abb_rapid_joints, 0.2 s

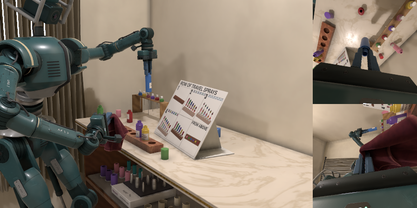R joints 51 54 -89 97 11 59 -46, 379 -79 172, -4 96 26, 1 26 -97, 5. L joints 86 87 -65 103 94 -109 -7, 364 479 288, 3 1 -100, 40 92 2, 16. Torso joints 410. Base. Camera 948 -1338 497, -28 94 -20, 96 28 0
T_ROB_R: MoveAbsJ [50.9,54.3,-89.0,97.3,11.4,58.8,-45.8], vmax, fine, tool0;
T_ROB_R: g_MoveTo 4.7;
T_ROB_L: MoveAbsJ [86.2,87.2,-65.5,103.0,93.7,-108.9,-7.4], vmax, fine, tool0;
T_ROB_L: g_MoveTo 15.8;
Set_torso [409.8];
Set_base [0.0,0.0,0.0];

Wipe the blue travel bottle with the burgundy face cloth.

T_ROB_R: MoveAbsJ [50.9,54.3,-89.0,97.2,11.6,58.9,-46.0], vmax, fine, tool0;
T_ROB_R: g_MoveTo 0.0;
T_ROB_L: MoveAbsJ [92.0,82.2,-71.1,111.4,98.1,-108.4,22.5], vmax, fine, tool0;
T_ROB_L: g_MoveTo 0.0;
